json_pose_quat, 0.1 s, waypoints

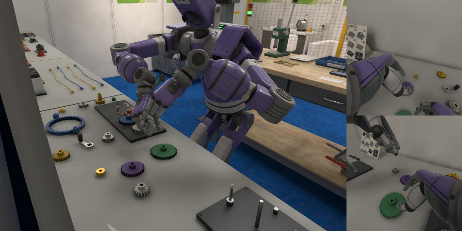R 464 181 81, -19 52 -83, 94 35 0, 23, tips 15 20 124, 15 73 125, 7 43 74, -10 40 66. L 523 254 193, 32 -47 -82, -83 -56 0, 22, tips 15 -21 124, 15 -73 125, 7 -43 74, -10 -40 66. Camera 898 915 539, -53 -74 -42, -82 58 1
{"right": {"position": [0.464, 0.181, 0.081], "rotation": [0.238, -0.548, -0.785, -0.164], "gripper": 0.023, "thumb": [0.015, 0.020, 0.124], "index": [0.015, 0.073, 0.125], "middle": [0.007, 0.043, 0.074], "ring": [-0.010, 0.040, 0.066]}, "left": {"position": [0.523, 0.254, 0.193], "rotation": [0.140, 0.844, -0.446, 0.262], "gripper": 0.022, "thumb": [0.015, -0.021, 0.124], "index": [0.015, -0.073, 0.125], "middle": [0.007, -0.043, 0.074], "ring": [-0.010, -0.040, 0.066]}}

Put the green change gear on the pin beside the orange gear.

{"right": {"position": [0.460, 0.194, 0.073], "rotation": [0.239, -0.539, -0.791, -0.162], "gripper": 0.024, "index": [0.015, 0.074, 0.125], "middle": [0.007, 0.043, 0.073], "ring": [-0.010, 0.040, 0.065]}, "left": {"position": [0.533, 0.289, 0.193], "rotation": [0.127, 0.860, -0.416, 0.267], "gripper": 0.023, "index": [0.015, -0.072, 0.125], "middle": [0.007, -0.043, 0.075], "ring": [-0.010, -0.040, 0.064]}}
